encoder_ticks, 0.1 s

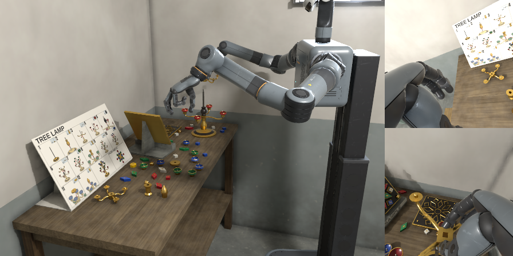R joints 12 67 14 77 77 -71 20, 567 -597 358, 11 44 -89, 91 -40 -8, 7, tips 16 30 123, 25 63 124, 6 45 63, -14 43 56. L joints 40 67 -28 114 48 -86 59, 620 294 426, 3 -1 -100, -96 -27 -2, 58, tips 17 -10 123, 27 -84 124, 6 -84 124, -13 -40 66. Torso joints 829. Base. Camera 475 1567 810, 8 -94 -34, -100 -7 -2
2187,2809,2202,2927,2927,1239,2272,7,16,30,123,25,63,124,6,45,63,-14,43,56,2509,2805,1734,3343,2599,1065,2716,58,17,-10,123,27,-84,124,6,-84,124,-13,-40,66,829,0,0,2048

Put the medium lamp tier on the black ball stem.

2191,2785,2180,2916,2914,1264,2260,0,26,67,105,22,25,102,6,45,63,-13,43,56,2507,2806,1736,3344,2599,1066,2716,58,17,-10,123,27,-84,124,6,-85,124,-13,-40,66,829,0,0,2048
